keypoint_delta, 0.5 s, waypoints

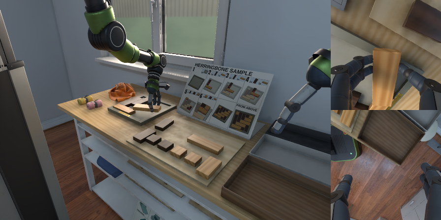R 296 199 344, 0 100 0, 100 0 -6, 126, tips 0 -75 146, 12 74 147, -12 74 147. L -62 423 959, 1 100 0, -31 1 -95, 41, tips 0 29 145, 12 -29 146, -12 -29 146. Base. Camera 1269, 0 42 91, 100 1 0

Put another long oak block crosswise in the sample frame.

R500499500500501500500500501 L446500535487500522509500478t500477493i500519495m500519495 B500500499
